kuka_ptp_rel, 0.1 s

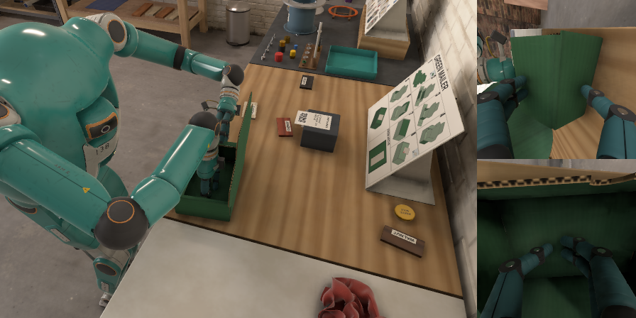R joints 87 38 -67 104 75 -91 -9, 436 -27 19, 0 3 -100, -2 100 3, 11, tips 0 -14 145, 12 14 147, -12 14 146. L joints 38 55 -19 110 105 -64 -56, 434 113 72, 2 -86 -51, -1 51 -86, 84, tips 0 47 146, 12 -54 146, -12 -54 147. Torso joints 431. Base. Camera 632 -619 742, -14 71 -70, 98 20 1

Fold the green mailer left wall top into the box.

R: GRIP(20.1)
L: PTP_REL {A1 1.77, A2 0.50, A3 -1.68, A4 0.88, A5 -2.48, A6 -0.57, A7 2.87}
L: GRIP(75.4)
L: SET_thumb({thumb_x 0.0, thumb_y -7.3, thumb_z -0.7})
L: SET_index({index_x 0.0, index_y 6.0, index_z 0.6})
L: SET_middle({middle_x 0.0, middle_y 5.8, middle_z 0.5})
